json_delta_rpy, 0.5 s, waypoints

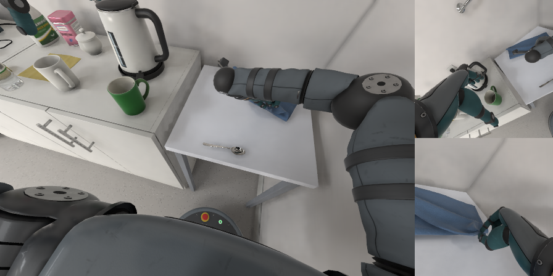R 526 -80 53, 18 -33 -93, 48 -79 38, 0, tips 16 39 123, 17 56 124, 7 45 63, -10 43 56, -22 42 51. L 313 275 357, 0 0 -100, -100 0 0, 96, tips 15 12 123, 21 -106 124, 4 -106 125, -13 -107 122, -28 -104 102. Camera 119 21 433, 50 14 -86, 27 -96 0

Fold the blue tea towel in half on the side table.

{"right": {"position": {"x": 36.2, "y": -29.9, "z": 28.2}, "rotation": {"roll": -3.7, "pitch": 5.5, "yaw": 7.3}, "thumb": {"thumb_x": 0.7, "thumb_y": 8.3, "thumb_z": -3.1}, "index": {"index_x": 1.3, "index_y": -9.2, "index_z": -3.9}, "middle": {"middle_x": 0.0, "middle_y": 0.1, "middle_z": 0.0}, "ring": {"ring_x": -0.1, "ring_y": 0.2, "ring_z": 0.1}, "little": {"little_x": 0.7, "little_y": -0.9, "little_z": 0.6}}, "left": {"position": {"x": 0.0, "y": -0.3, "z": 0.0}, "rotation": {"roll": 0.1, "pitch": -0.1, "yaw": 0.0}}}
